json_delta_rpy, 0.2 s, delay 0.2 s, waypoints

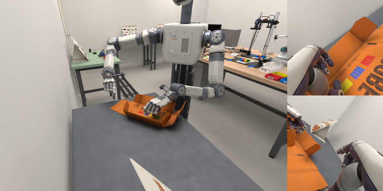R 585 -256 920, 48 45 -75, 54 53 66, 72, tips 15 -12 123, 15 106 124, 6 43 74, -10 40 66, -21 39 60. L 613 5 868, 45 -22 -87, -77 40 -50, 19, tips 16 -24 106, 17 -72 107, 6 -44 74, -10 -40 66, -22 -39 60. Camera 1233 314 1367, -77 -43 -47, -48 88 -1

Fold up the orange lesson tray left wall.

{"right": {"position": {"x": 0.1, "y": -6.5, "z": -7.6}, "rotation": {"roll": 0.4, "pitch": 0.2, "yaw": 0.4}, "thumb": {"thumb_x": 1.1, "thumb_y": 0.2, "thumb_z": 0.3}, "index": {"index_x": 0.0, "index_y": 0.0, "index_z": 0.1}, "middle": {"middle_x": 0.0, "middle_y": -0.1, "middle_z": 0.3}, "ring": {"ring_x": -0.2, "ring_y": 0.0, "ring_z": 0.2}, "little": {"little_x": 0.2, "little_y": 0.0, "little_z": 0.4}}, "left": {"position": {"x": 0.5, "y": 0.3, "z": -25.2}, "rotation": {"roll": -0.8, "pitch": -0.8, "yaw": 0.4}, "grip": 0.31, "thumb": {"thumb_x": 4.5, "thumb_y": 11.8, "thumb_z": -0.1}, "index": {"index_x": -0.4, "index_y": -0.1, "index_z": 0.0}, "middle": {"middle_x": 0.0, "middle_y": 0.0, "middle_z": 0.1}, "ring": {"ring_x": -0.1, "ring_y": 0.0, "ring_z": 0.1}, "little": {"little_x": 0.2, "little_y": 0.0, "little_z": 0.1}}}
